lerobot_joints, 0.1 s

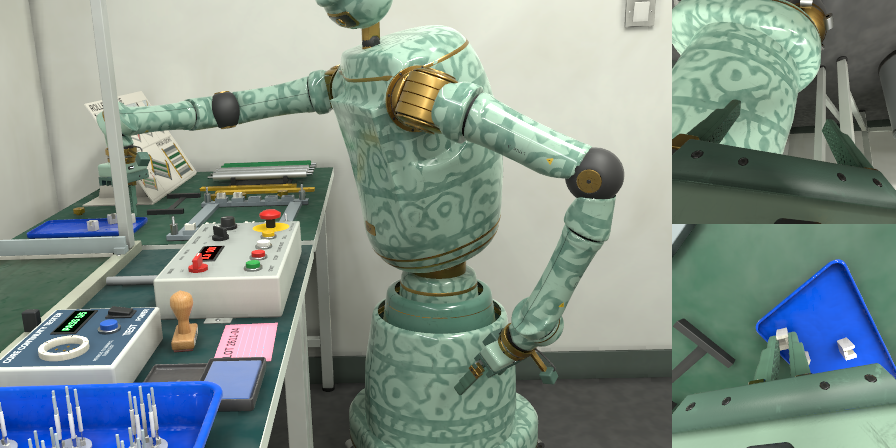R joints 97 30 -78 63 115 -112 -67, 668 -247 789, 0 0 -100, 71 70 0, 13. L joints -48 43 -19 96 141 -21 30, 28 258 485, 23 -59 -77, 93 37 -1, 110. Torso joints 167. Base. Camera 670 1448 1165, -27 -93 -25, -95 29 -4
{"right_j1.pos": 96.6, "right_j2.pos": 29.9, "right_j3.pos": -78.1, "right_j4.pos": 62.6, "right_j5.pos": 115.1, "right_j6.pos": -111.7, "right_j7.pos": -66.7, "right_grip.pos": 12, "left_j1.pos": -48.5, "left_j2.pos": 43.4, "left_j3.pos": -18.7, "left_j4.pos": 96.1, "left_j5.pos": 141.1, "left_j6.pos": -21.3, "left_j7.pos": 30.3, "left_grip.pos": 100, "t1.pos": 166.8, "forward.pos": 0.0, "left.pos": 0.0, "turn_left.pos": 0.0}

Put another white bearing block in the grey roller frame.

{"right_j1.pos": 97.6, "right_j2.pos": 30.2, "right_j3.pos": -78.1, "right_j4.pos": 63.2, "right_j5.pos": 116.3, "right_j6.pos": -113.0, "right_j7.pos": -65.7, "right_grip.pos": 6, "left_j1.pos": -48.5, "left_j2.pos": 43.4, "left_j3.pos": -18.6, "left_j4.pos": 96.1, "left_j5.pos": 141.1, "left_j6.pos": -21.3, "left_j7.pos": 30.3, "left_grip.pos": 100, "t1.pos": 166.8, "forward.pos": 0.0, "left.pos": 0.0, "turn_left.pos": 0.0}
